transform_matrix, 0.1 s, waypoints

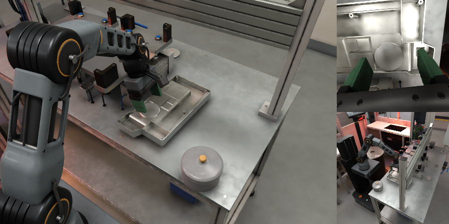R 512 63 108, 1 -28 -96, -100 -7 1, 80. Camera 0 -375 750, 57 40 -72, 57 -82 0
matrix: 0.069 -0.998 0.007 0.512 -0.958 -0.068 -0.277 0.063 0.277 0.013 -0.961 0.108; gripper: 0.080

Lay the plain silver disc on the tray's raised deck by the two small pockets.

matrix: 0.080 -0.997 0.007 0.466 -0.958 -0.079 -0.274 0.056 0.274 0.015 -0.962 0.152
